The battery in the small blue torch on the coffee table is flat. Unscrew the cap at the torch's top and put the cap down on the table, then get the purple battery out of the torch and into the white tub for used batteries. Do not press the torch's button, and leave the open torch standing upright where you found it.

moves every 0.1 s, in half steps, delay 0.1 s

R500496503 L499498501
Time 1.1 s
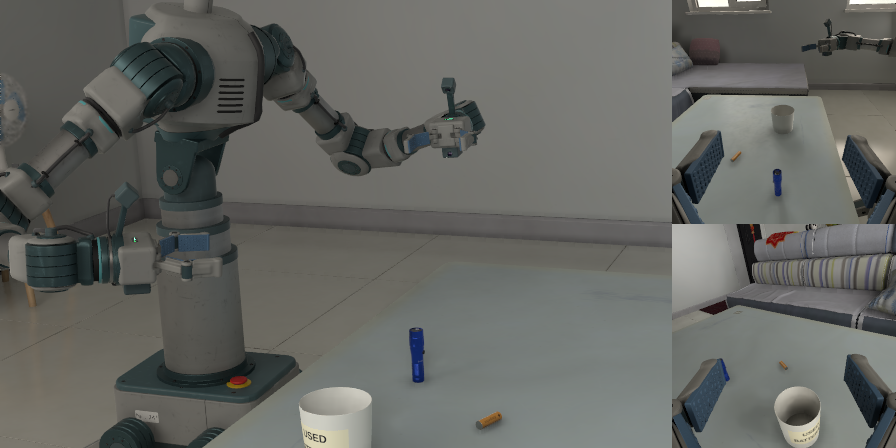C513 R453587618595507529528510405096e358583669 L539578760464506407407506537096e501595862

R504502510 L497502497503502497500
R510510523499500501495 L495510488507504493495
R520522541497500503500 L491520478515506487500
R530536559497502505492 L489528470521510481493
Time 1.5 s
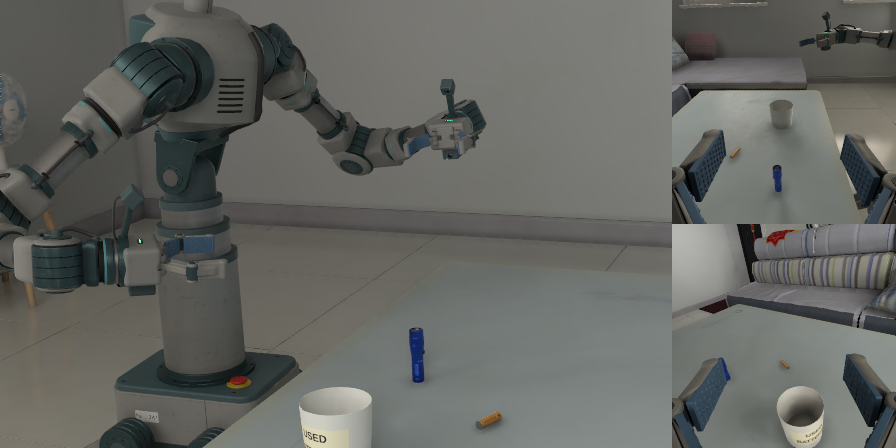C513 R456590622595509529528509405091e358585671 L538580757462514409409508540091e503594860

R537542569497502505500 L488534462525512477500
R541544573497500505500 L487538461527512476495
R539546575495500507500 L487536461527512476500
R539546575495502507495 L487536461527512476500
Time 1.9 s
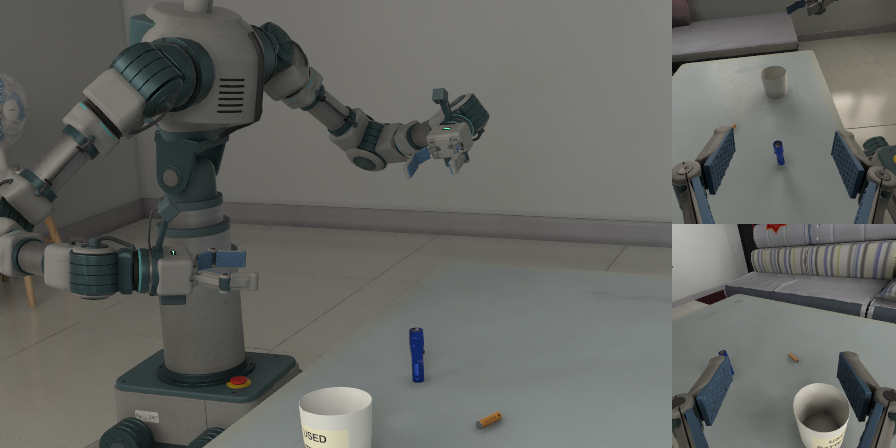C513 R465601637595514528527508404087e357589679 L535589748458538418415515550081e512591854

R541546576495502507500 L488536460527512476500
R542546578495500507495 L485536459527512476496
R539548575497500505500 L487536461527512476500
R538546576496500504500 L487536461527512476495
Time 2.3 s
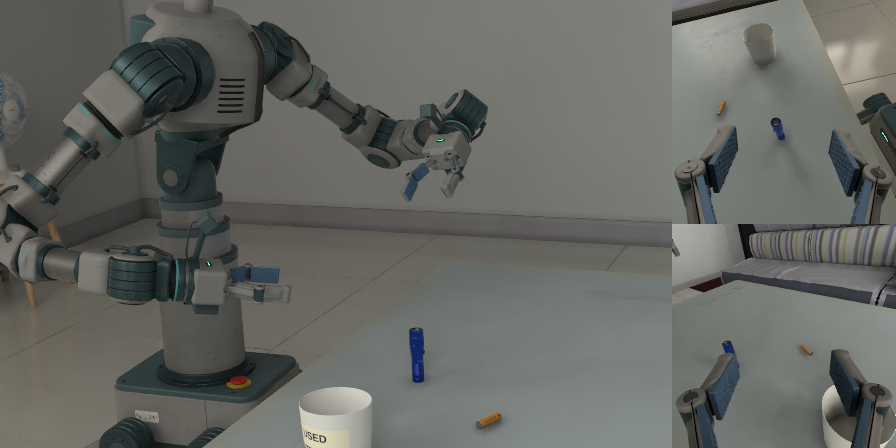C513 R474611654595518527526506404077e357592684 L532598738459561432423517562077e520588844

R538546576495502507500 L488536460527512476500
R541548576495502507495 L488536460527512476495
R541548576495500507500 L488534460526514475500
R541548576495500507496 L488534460526514475496
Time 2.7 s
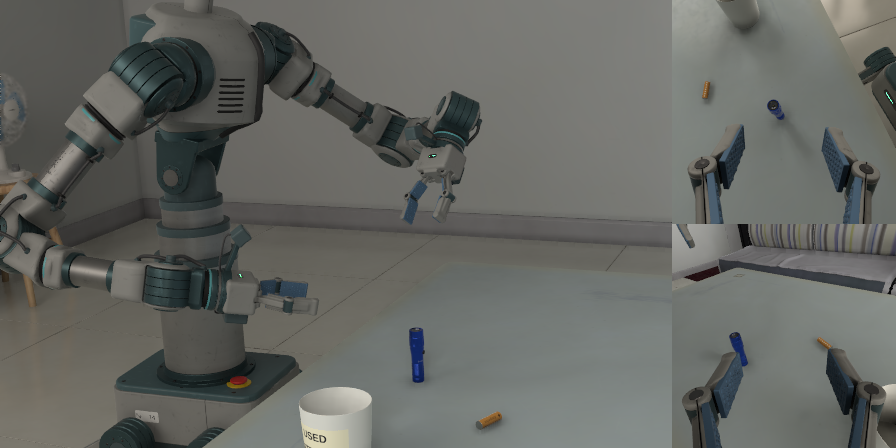C513 R483622670594523525525504403072e360596688 L530606729466579450433517572067e526586830

R539546575495500507500 L487534461527512476500
R539546575495500507500 L487536461527512476500
R539546575495502507500 L488534460527512476500
R539548577495502507495 L488534460526512475495
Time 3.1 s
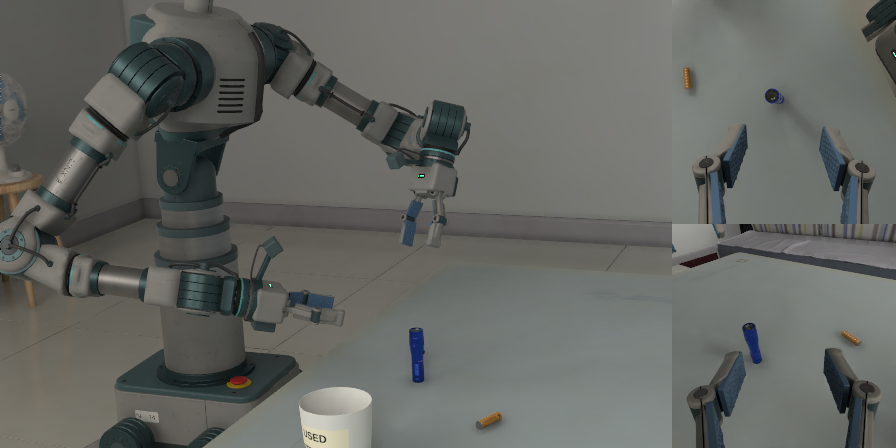C513 R492633686593527523524502403068e365601690 L528615720477593470443512581062e529582813

R541550573495500507500 L490534461524512476500
R544552565497500505500 L490532461525512477496
R546550552497500505500 L489530464525512477500
R543546537 L489526467521510479500
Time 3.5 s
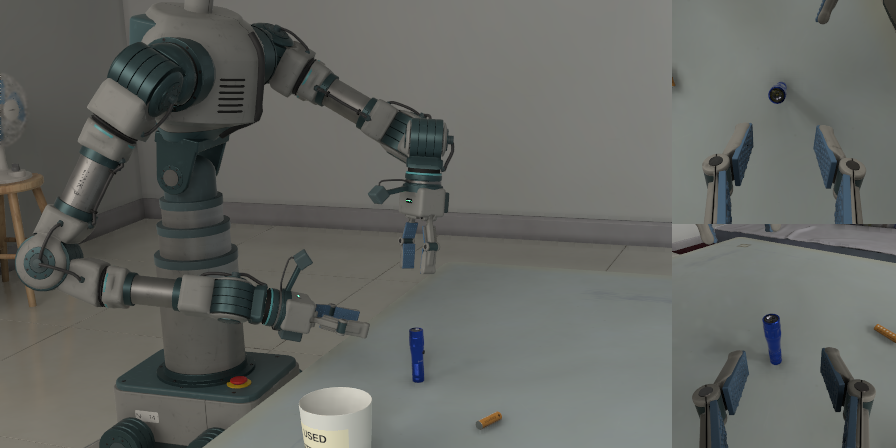C513 R502644700592531522523500403063e374609699 L526623711491599491453504588053e528579796

R533536522 L492520475515508484500
R522524510 L494510484509506489500
R512512505 L496504493505504493500
R503504503
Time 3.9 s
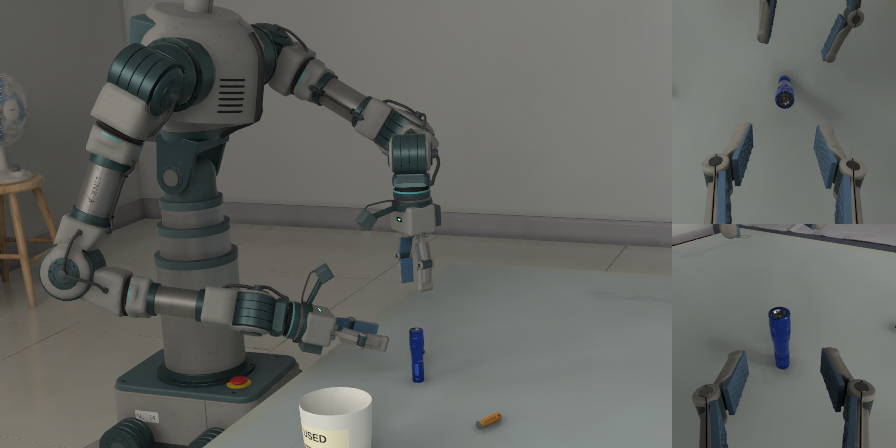C513 R508650703592532522523500403063e381612700 L524627707500600500457500590053e526577787

hold
L500496503
hold
hold
hold
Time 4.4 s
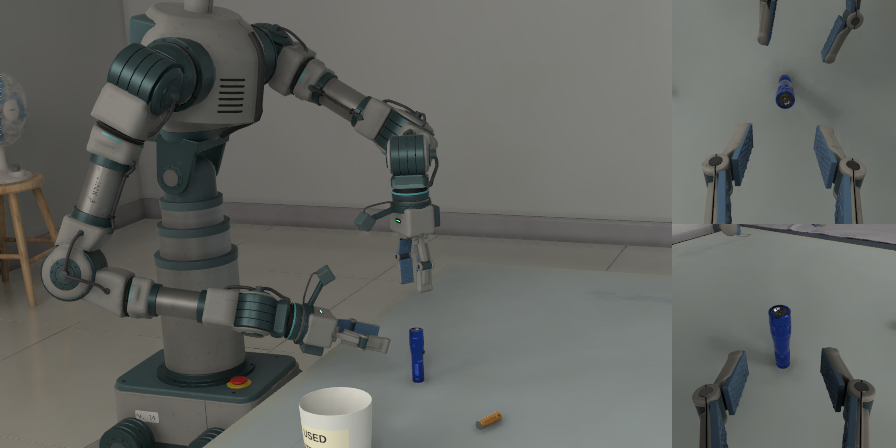C513 R508650703592532522523500403063e381612700 L524627707500600500457500590053e526577787

R499494501 L497494503
hold
hold
hold
R511506506 L500498503501544501500
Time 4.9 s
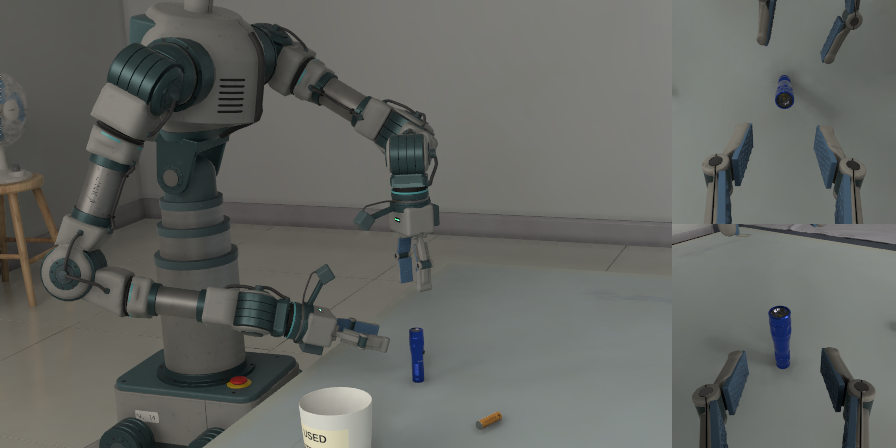C513 R508650703592532522523500403063e380612700 L524626707500600500457500590053e526577787

R525518510 L500496503501588501500e514474498
R539530514 L500496503500604500500
R546538516500500503490 L499496501500606500500
R542536514 L499496501500608500500
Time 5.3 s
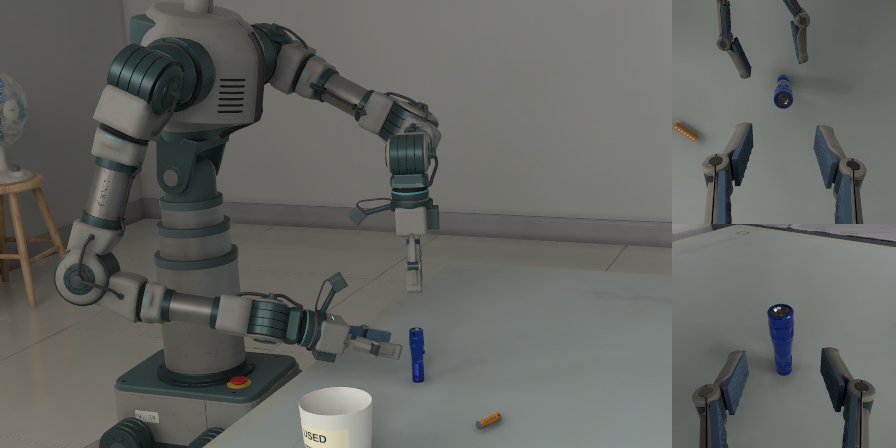C513 R516657705592533522523500403060e389616701 L524626707500600500528500596053e529572787

R536530511499500501484 L501496501501606501500e512472495
R532528509 L500496503501606501500
R531526510500500500494 L499496501500606500500
R525522507 L499496501500608500500
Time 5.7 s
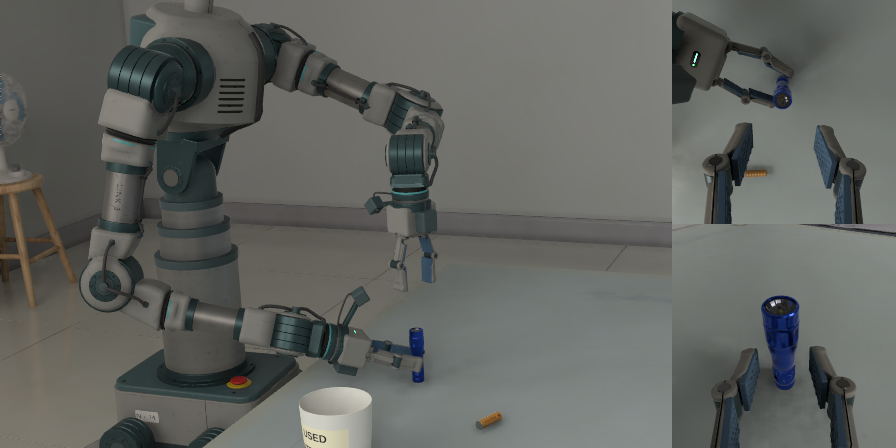C513 R523663708592533522523500403039e398618700 L524626707500600500588500547053e531567787

R517514504500500500462 L500496503500608500500
R507506502 L500496503500606500500e507476496
R501500501 L499496501501606501500
L499496501500606500500
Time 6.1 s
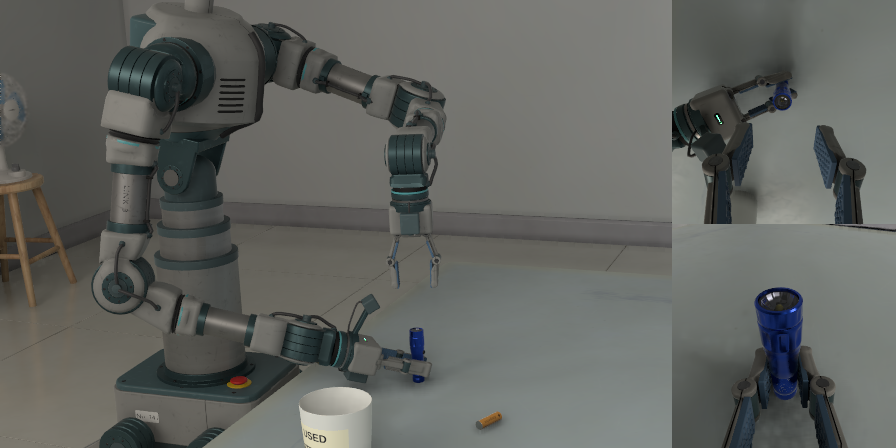C513 R526666708592532522523500403020e401619700 L524626707500600500595500468053e533562786

L499498501500606500500
L501498501500608500500
L500496500500608500500e505480493
L500496503501606499500
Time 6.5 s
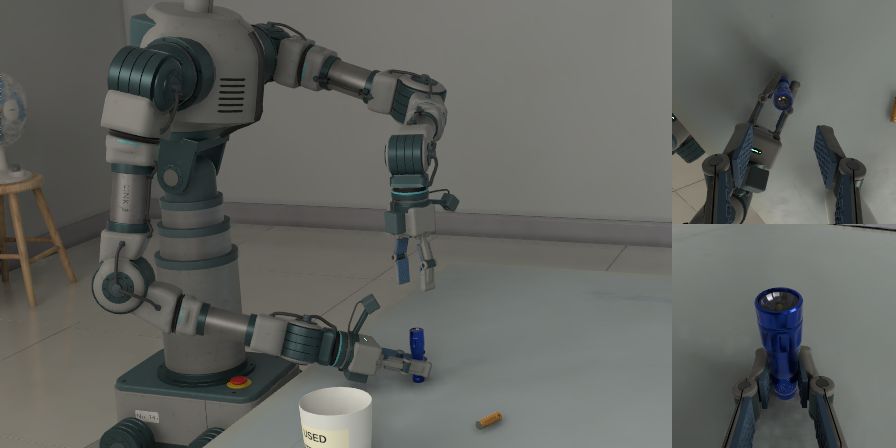C513 R526666708592532522524500403020e401619700 L524626707500600500543499410053e534559786

L499496501501606499500
L499496501500608500500
L499496501501606501500
L500496503501606501500e502486496
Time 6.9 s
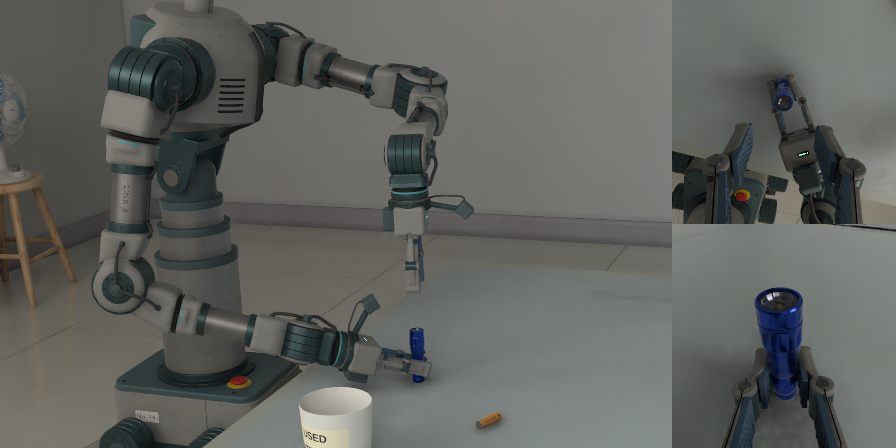C513 R526666708592532522524500403020e401619700 L524626707500600500465500406053e534556785

L500498503500600500500
L499508501500570500500
L497520503500538500500
L499534501500528500500
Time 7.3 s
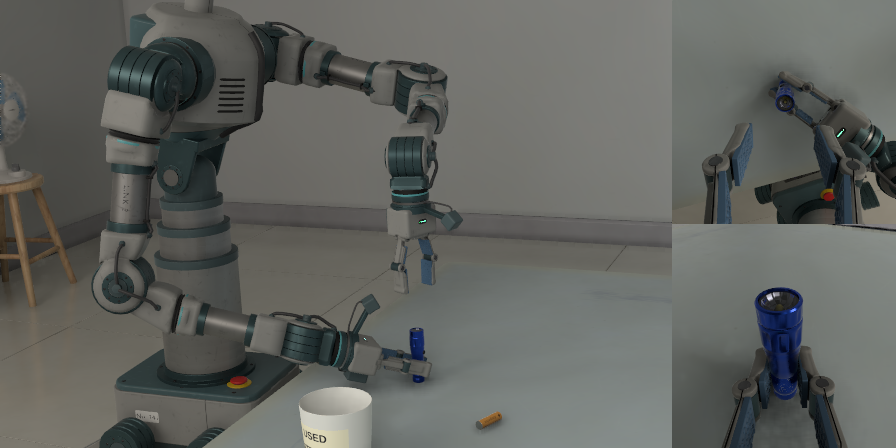C513 R526666708592532522523500403020e401619700 L524629707500600500422500438053e534555784

L497546500500532500495
L496552501500536500500
L497554503499538501490
L500548503497534500500
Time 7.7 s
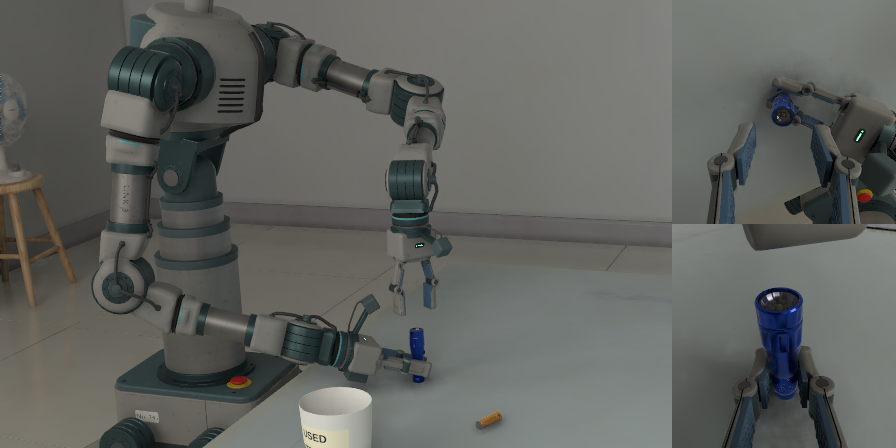C513 R526666708592532522524500403020e401619700 L524640707500600500408500460043e532561783

L499542501499530499500
L499528501500520500500e492510491
L500518503500512500500
L501504501499506499500
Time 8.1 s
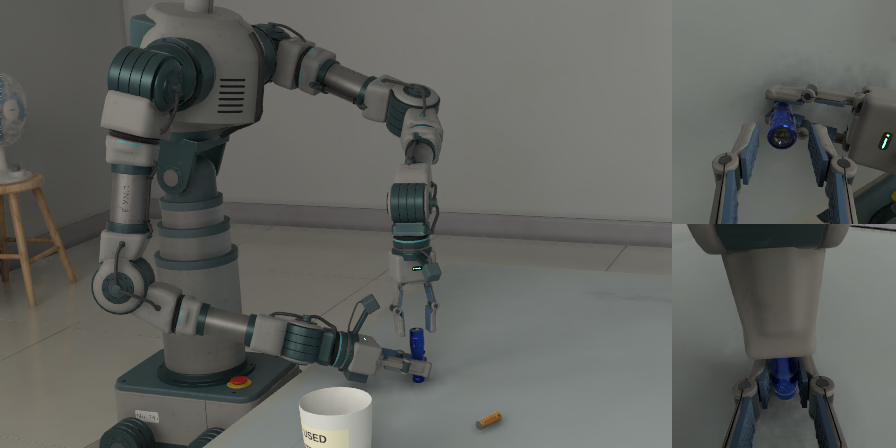C513 R526666708592532522523500403020e401619700 L524648707500600500403500476043e530564781

hold
hold
hold
L500498503500500500490
L501498504500500500460
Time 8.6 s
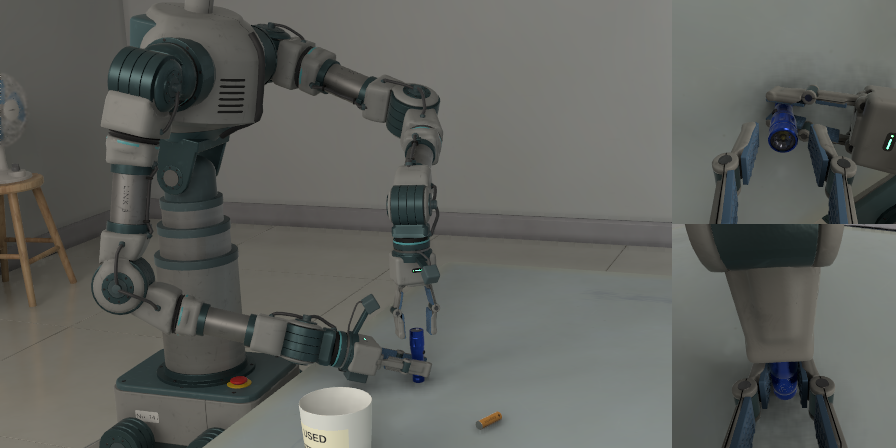C513 R526666708592532522523500403020e401619700 L524648707500600500403500477043e530564782

L501498504500500500461
L500498503500492500500
L500500503500454500500
L500500503500412500500
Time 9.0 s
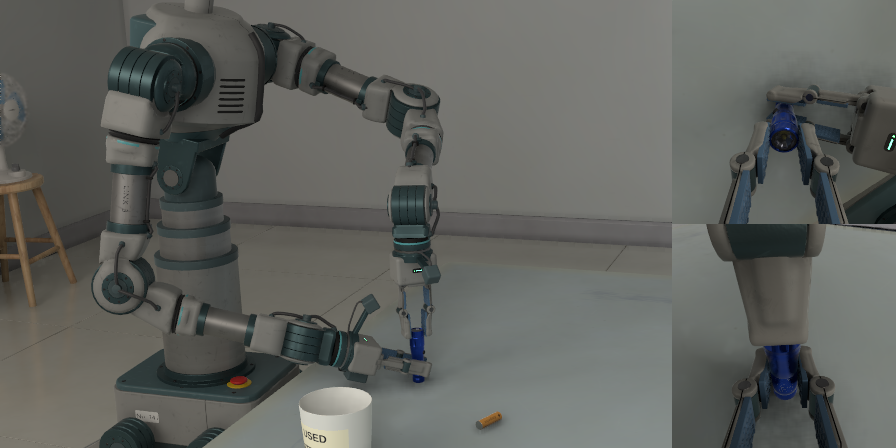C513 R526666708592532522524500403020e401619700 L524648707500600500404500471023e530565782

L500498503500392500500
L500500503500388500500e496514504
L500500503499388499500
L500500503499388499500
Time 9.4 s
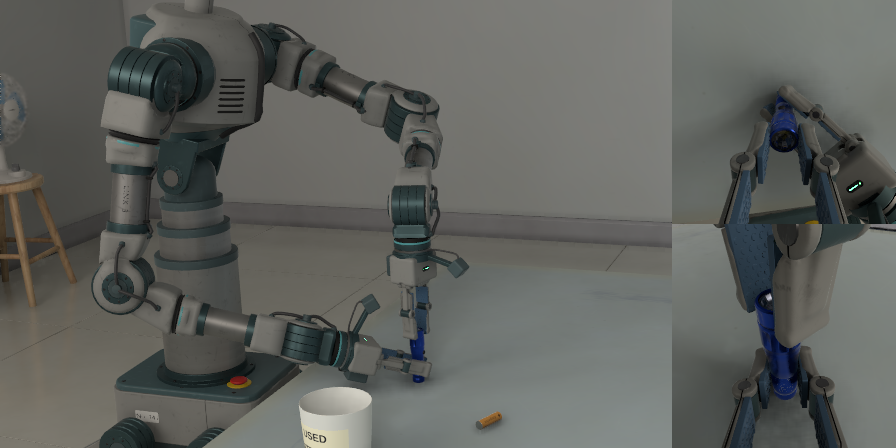C513 R526666708592533522524500403020e401619700 L524648707500600500453500411023e529568783

L500500503500388500500
L500500503500388500500e491516502
L500500503500388500500
L500500503499388499500
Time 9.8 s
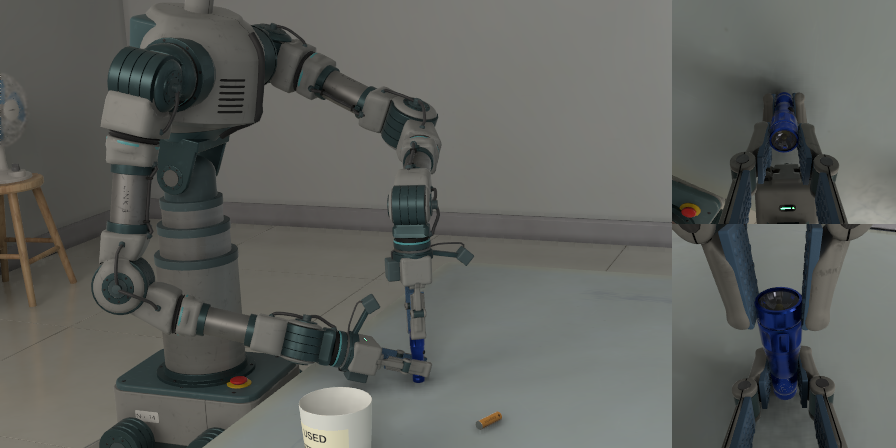C513 R526666708592532522524500403020e401619700 L524648707500600500534500406023e528571784

L500500503499388499500
L500500503500388500500e490520504
L498500504500388500500
L498500504499388499500
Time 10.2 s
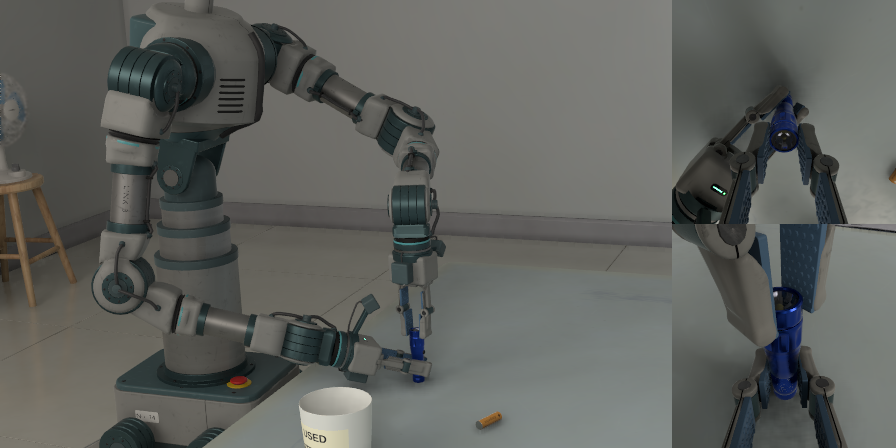C513 R526666708592532522524500403020e401619700 L524648707500600500593500463023e526576786

L498500504499388499500
L500500503500388500500e487520501
L498500504500388500500
L498500504501388499500
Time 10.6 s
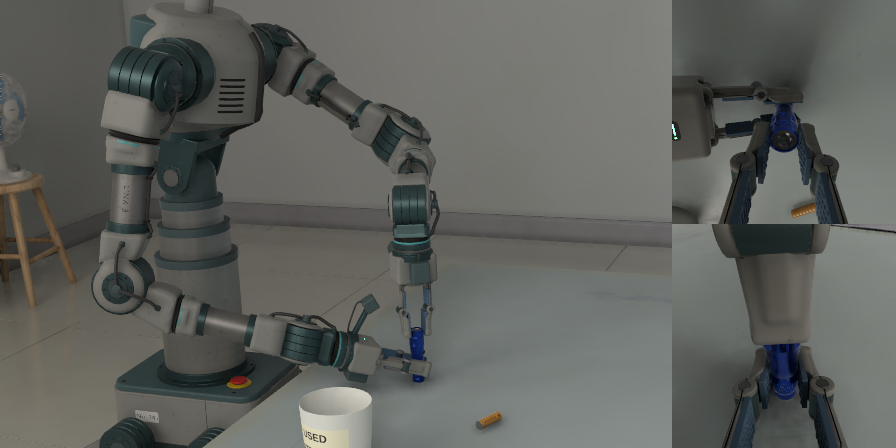C513 R526666708592532522524500403020e401619700 L524648707500600500590501544023e523581787

L498500504501388499500
L497500503501388499500e480522499
L497498503500388500500
L497498503500388500500
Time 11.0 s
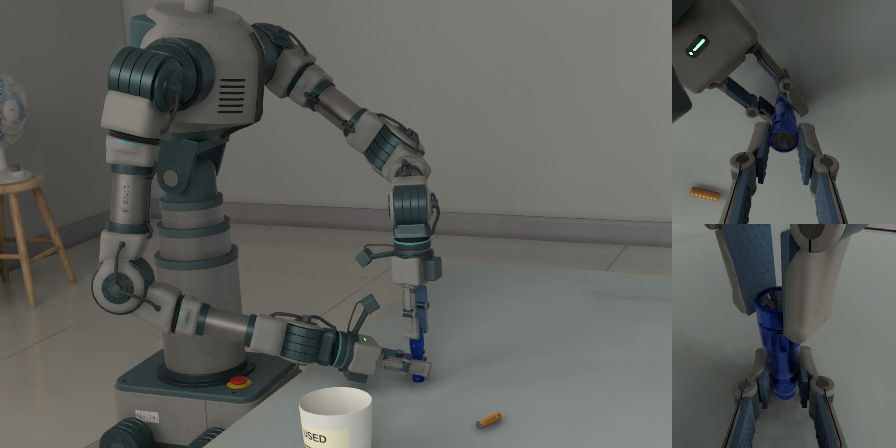C513 R526665708592532522524500403020e401619700 L524648707500600500528500596023e520586787

L497496503500388500500
L497496503501388499500e478522496
L497494503500390500500
L497494503500396500500
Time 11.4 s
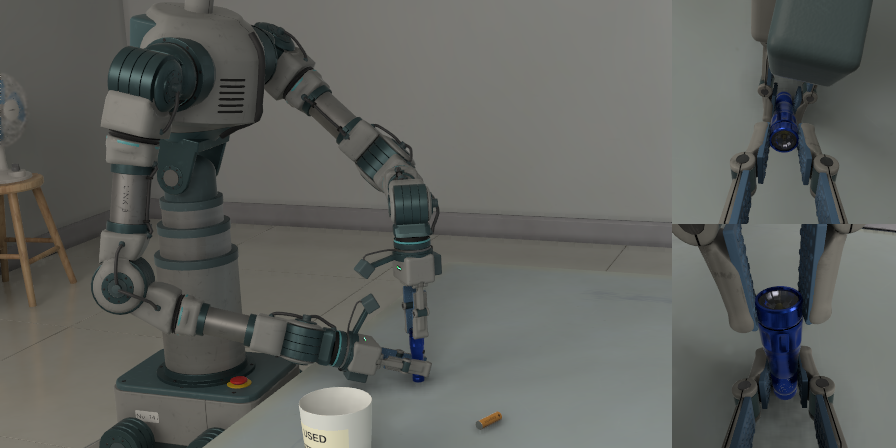C513 R526665708592532522524500403020e401619700 L524648707500600500448500585023e514592787

L497494503500434500500
L497494503500476500500
hold
hold
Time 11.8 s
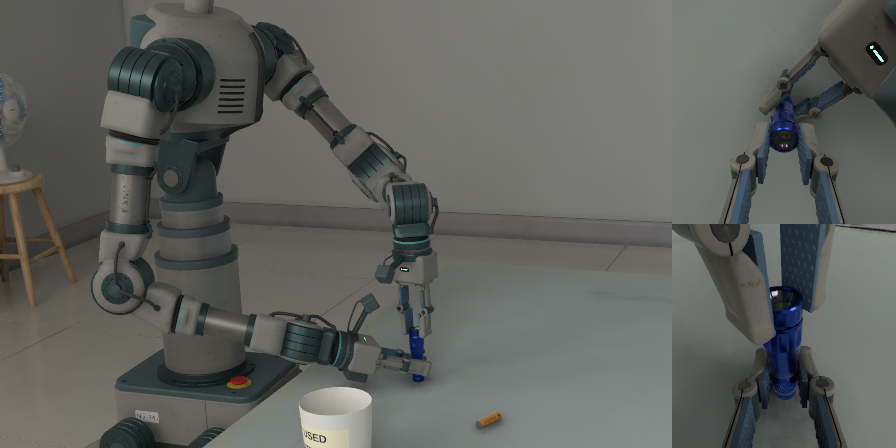C513 R526665708592532522524500403020e401619700 L524647707500600499419501558023e512594787

L497496503501500501514
L497498503501506501510
L499498501500544500500e514484498
L500496500500582500500
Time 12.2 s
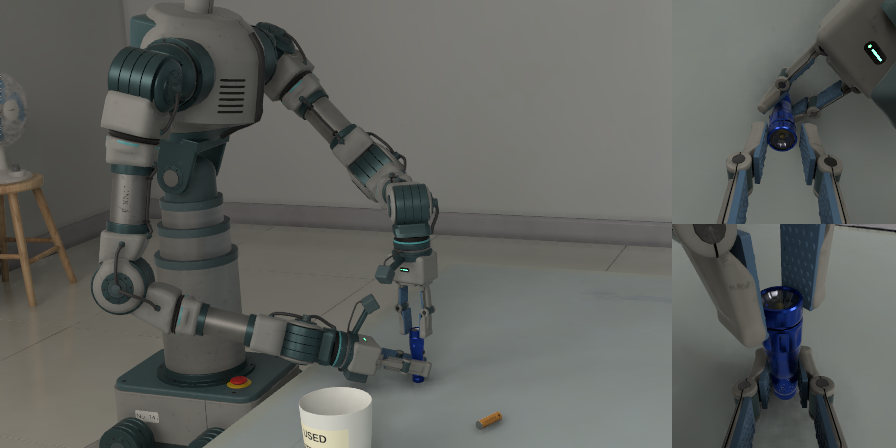C513 R526666708592532522523500403020e401619699 L524648707500600500422500563033e513593787

L500496503500600500500
L499496501500602500500
L500496500500602500500e524472497
L499496501501602501500
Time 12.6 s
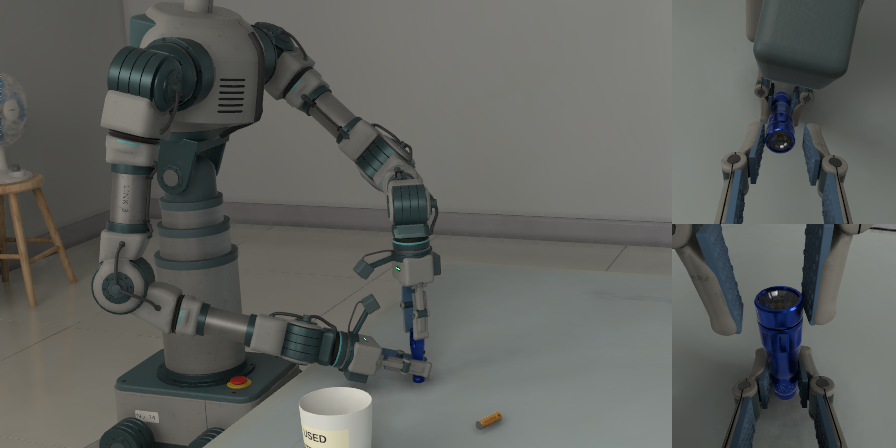C513 R526666708592532522523500403020e401619699 L524648707500600500485500599033e518588787

L500496503501604501500
L500496503500602500500
L501496501500602500500
L499496501501604501500e517472493
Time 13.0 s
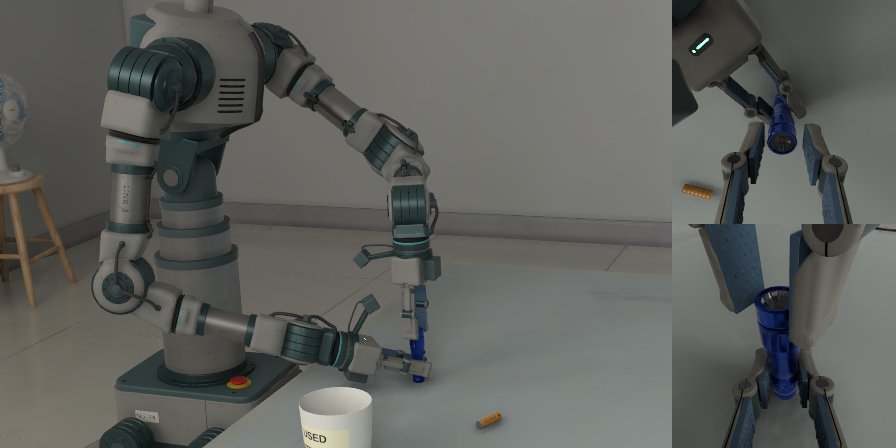C513 R526666708592532522523500403020e401619699 L524648707501600500559500581033e522583787

L500496500500602500500
L501496501500602500500
L500498503501602501500
L500496503500604500500
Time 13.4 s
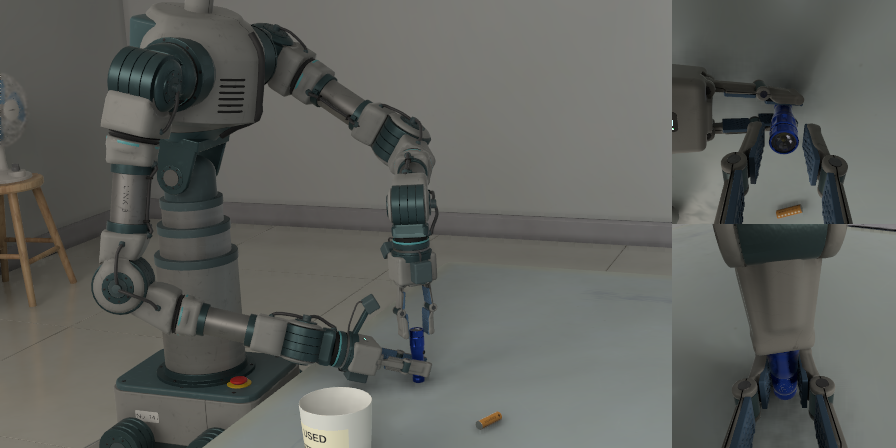C513 R526666708592532522523500403020e401619700 L524648707501600500599499517033e525578786

L499496501500604500500e510476494
L500496500500604500500
L499496501501604501500
L499498501501602501500
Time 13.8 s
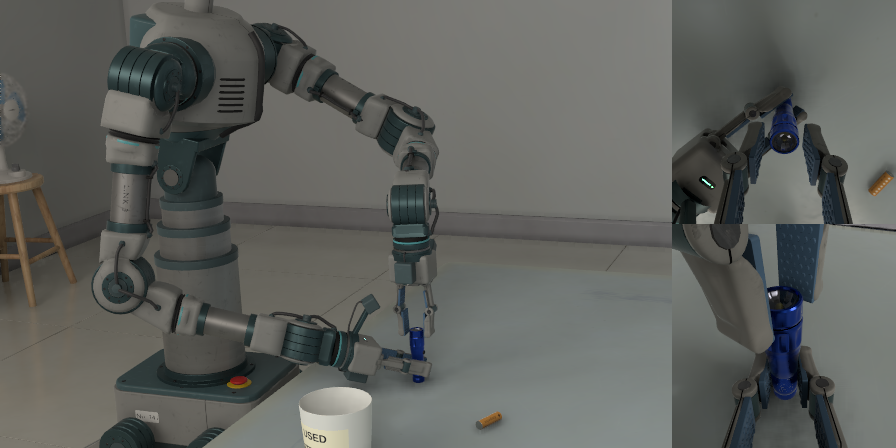C513 R526666708592532522523500403020e401619700 L524648707500600500582499443033e527573785

L499496501500602500500
L500496503500602500500e507480493
L500496503500604500500
L500496500500604500500
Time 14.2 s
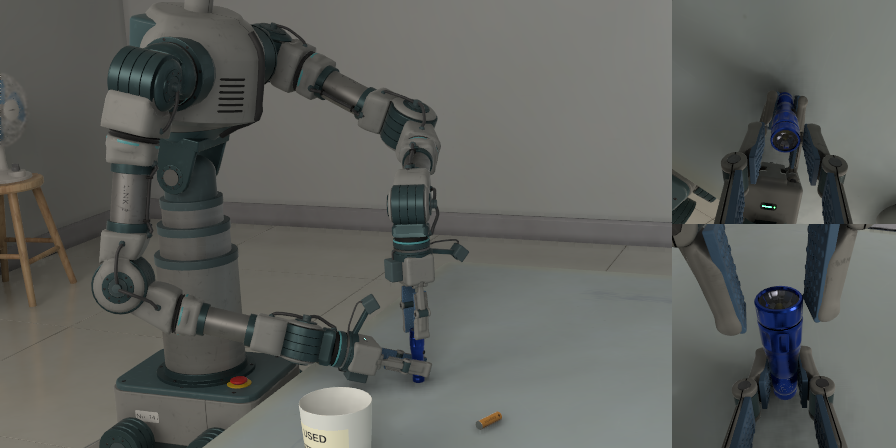C513 R526666708592532522523500403020e401619700 L524648707500600500518500402033e529569784

L499496501500604500500
L499496501500602500500
L499498501500602500500e503484492
L499498501500596500467
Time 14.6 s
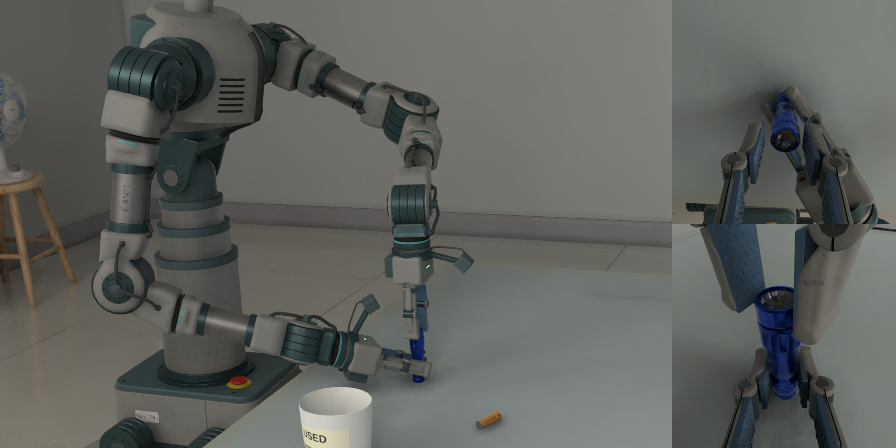C513 R526666708592532522523500403020e401619700 L524648707500600500444500417033e530566783

L501496501500560500500
L500498503500514500500
L500498503500456500500
L500498503500412500500
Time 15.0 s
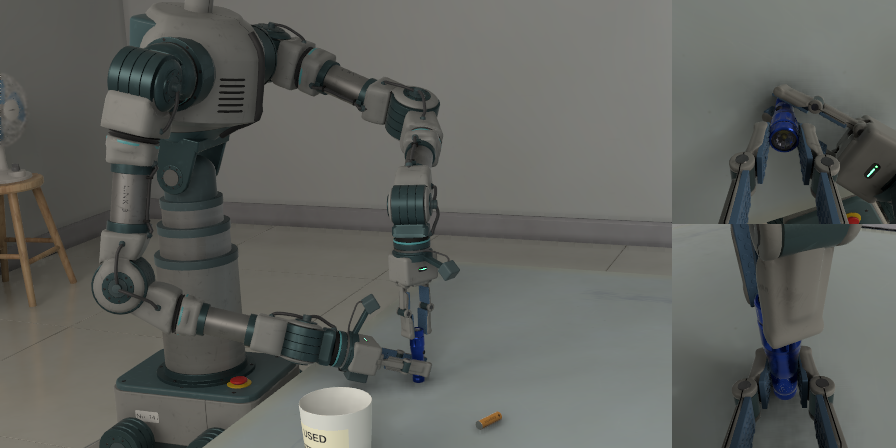C513 R526666708592532522524500403020e401619700 L524648707500600500422500438023e530566783

L500498503500392500500e496514504
L500498503500388500500
L500500503500390500500
L500500503499390499500e493516504
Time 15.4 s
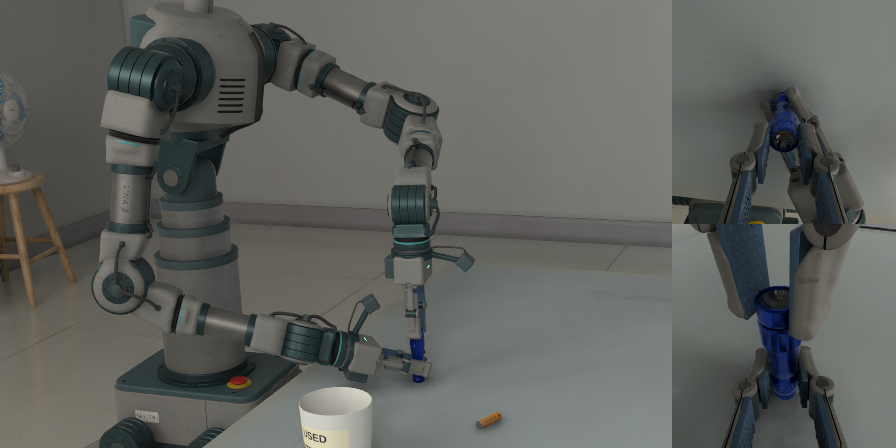C513 R526666708592532522524500403020e401619700 L524648707500600500490500400023e529569784

L500500503499388499500
L500500503500388500500
L500500503500390500500
L500500503499390499500e493520504
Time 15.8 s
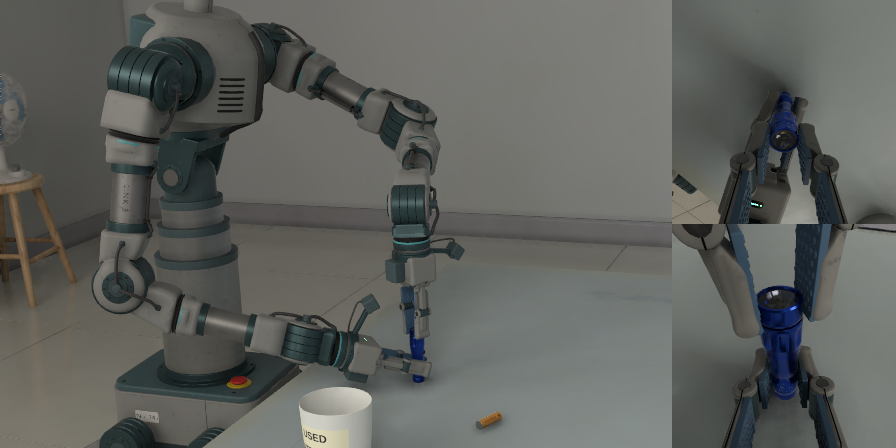C513 R526666708592532522524500403020e401619700 L524648707500600500567500426023e527573785

L498500504499390499500
L498500504499388499500
L498500504500388500500
L498500504500388500500e487520501
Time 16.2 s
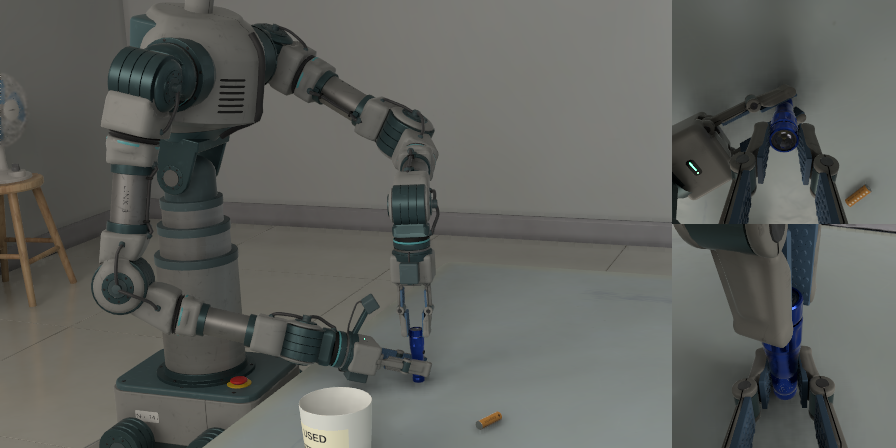C513 R526665708592532522524499403020e401619700 L524648707500600500600500500023e525578786

L500500503499390499500
L498500504499390499500
L498500504501390499500
L498500504500390500500e482522497
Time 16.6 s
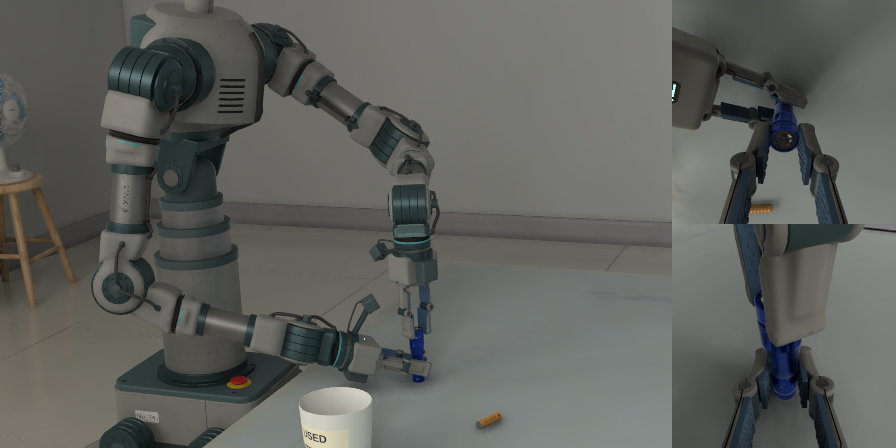C513 R526665708592532522524500403020e401619700 L524648707500600499567501574023e522583787

L497500503500388500500
L497500503500388500500
L497498503500390500500
L497498503500390500500e478522496
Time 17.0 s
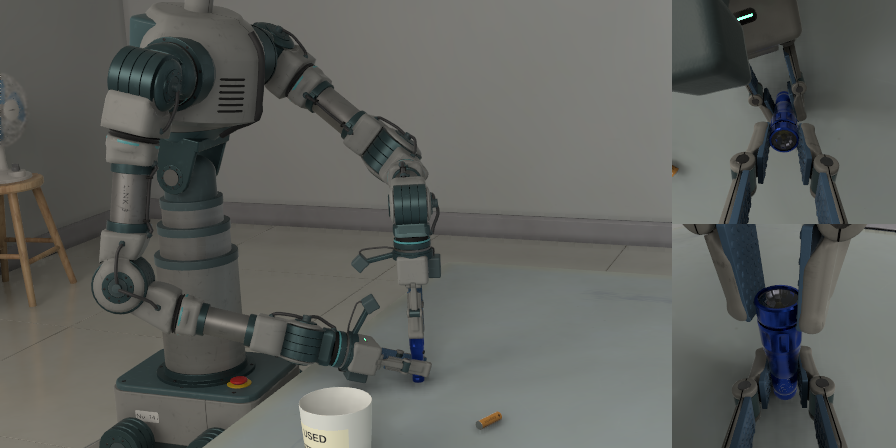C513 R526665708592532522524500403020e401619700 L524648707500600499490501599023e517589787

L497496503500390500500
L497496503500390500500
L497494503500390500500
L497494503500396500500e475520493
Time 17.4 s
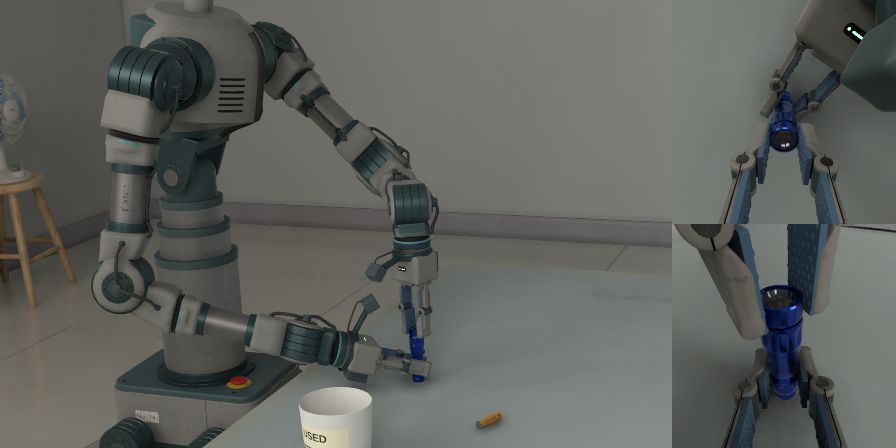C513 R526665708592532522524500403020e401619700 L524647707500600499420500559023e511594787

L497494503500436500500
L497494503500478500500
hold
hold
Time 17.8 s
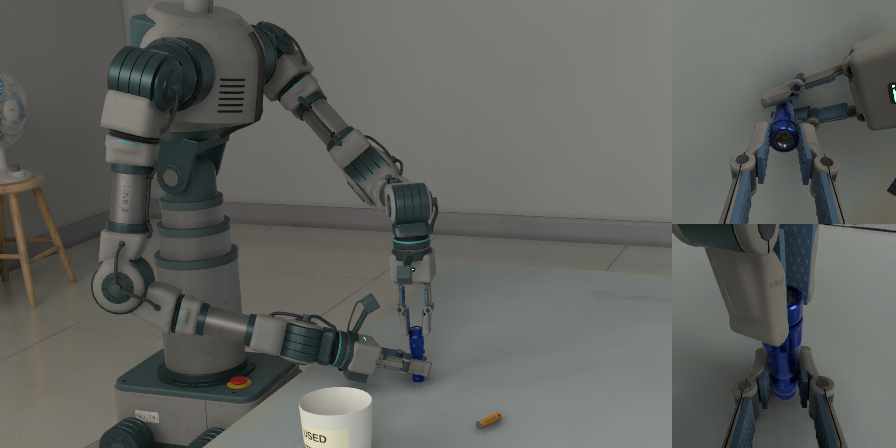C513 R526665708592532522524500403020e401619700 L524647707500600499403500524023e510596787

L499496501501502501515
L499498501501508501510
L499496501500546500500
L499496501500588500500
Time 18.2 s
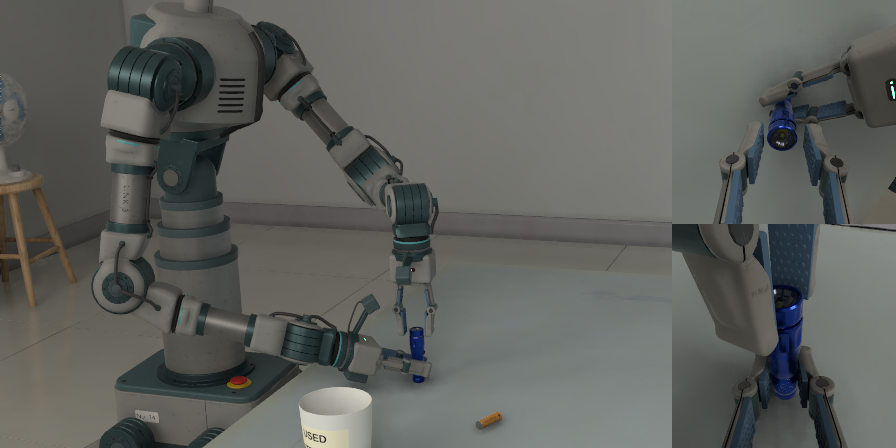C513 R526666708592532522523500403020e401619699 L524647707500600500407500537033e511595786

L500496503500608500500e531472502
L501498501500610500500
L500496500501610501500
L499496501501610501500
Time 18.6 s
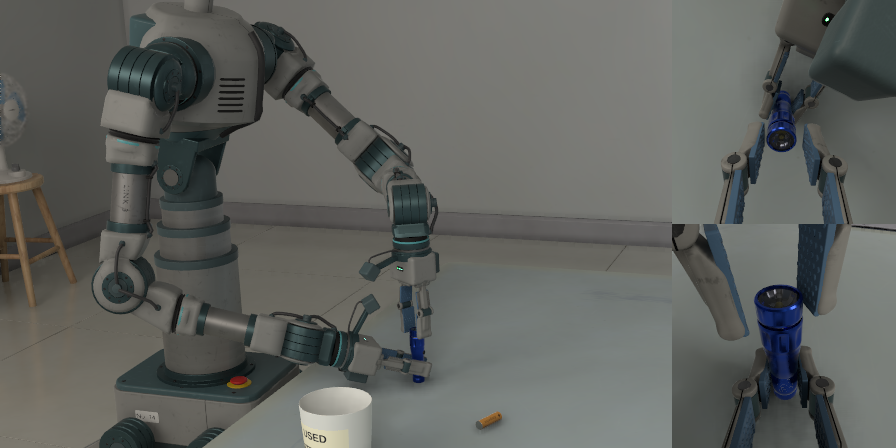C513 R526666708592532522523500403020e401619699 L524647707500600500464500593033e516589787

L500496503500610500500e526472499
L500496503500610500500
L500496500501610501500
L500496500501610501500
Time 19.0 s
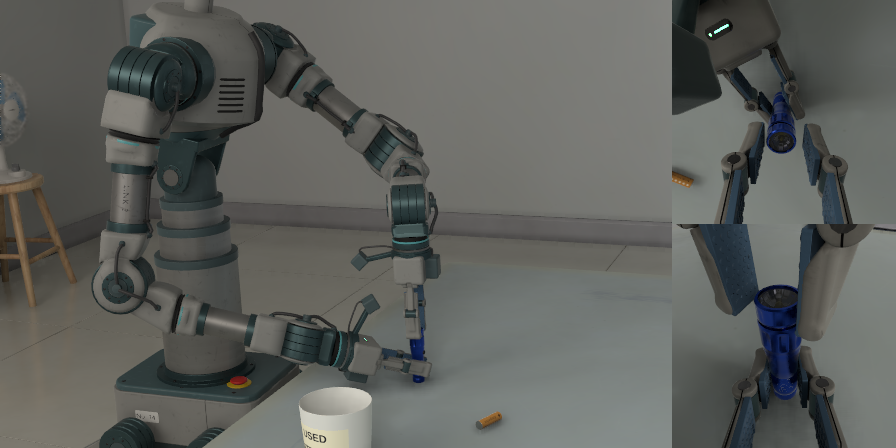C513 R526666708592532522523500403020e401619699 L524648707501600500545499589033e521584787

L499496501501610501500e519474497
L500496503500610503500
L500496503501612501500
L499496501500610500500
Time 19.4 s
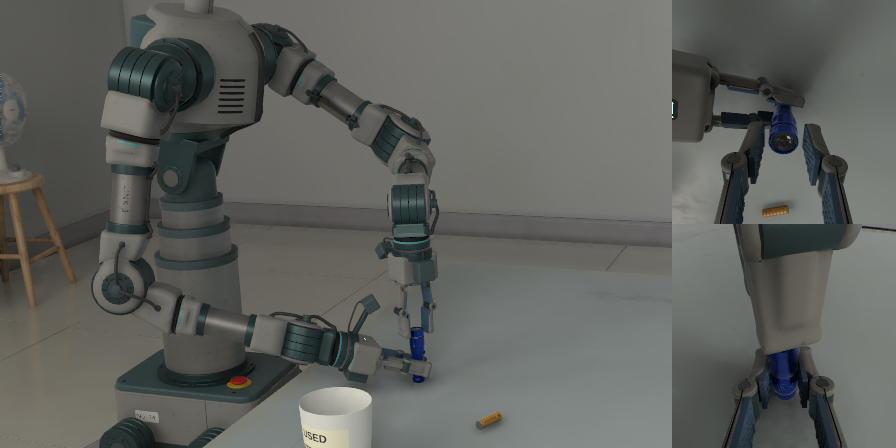C513 R526666708592532522523500403020e401619699 L524648707500600500596500527033e525579786

L499496501500610500500e510474494
L501496501500610500500
L500496500500610500500
L499498501500610500500
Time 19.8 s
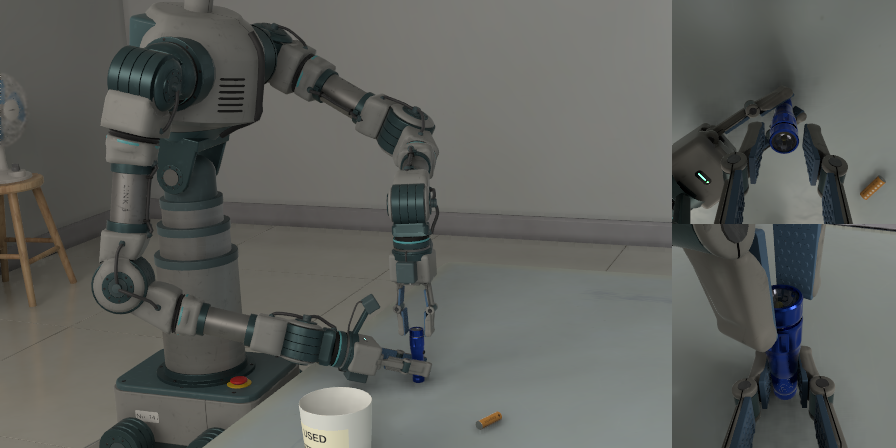C513 R526666708592532522523500403020e401619699 L524648707501600500585499447033e527574785

L499498501501610501500e509480492
L500496503501612501500
L500496503500610500500
L499496501500610500500
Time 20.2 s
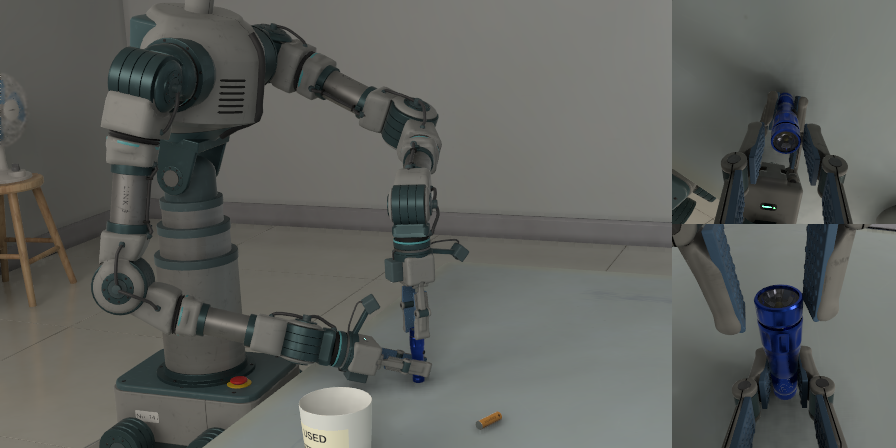C513 R526666708592532522523500403020e401619699 L524648707500600500518500402033e529570784

L499496501500610500500e503482492
L500496500500610500500
L499496501500612500500
L499498501500604500466
